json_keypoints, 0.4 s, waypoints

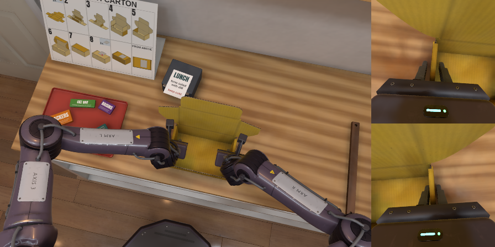R 505 -153 918, 47 0 -89, 0 -100 0, 17. L 504 56 919, 47 0 -88, 0 -100 0, 30. Base. Camera 218 -53 2023, 31 7 -95, 22 -98 0
{"right": {"points": [449.5, -152.1, 1024.4, 505.4, -134.2, 918.1, 505.3, -171.1, 918.3]}, "left": {"points": [447.7, 56.0, 1024.9, 503.9, 31.4, 918.8, 503.7, 81.5, 918.9]}, "base": [0.0, 0.0, 0.000]}

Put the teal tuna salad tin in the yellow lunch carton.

{"right": {"points": [444.7, -152.7, 1032.0, 504.5, -127.7, 928.0, 504.4, -177.7, 928.0]}, "left": {"points": [441.2, 55.0, 1032.5, 501.5, 30.3, 928.7, 501.3, 80.4, 928.8]}, "base": [0.1, -0.1, 0.000]}
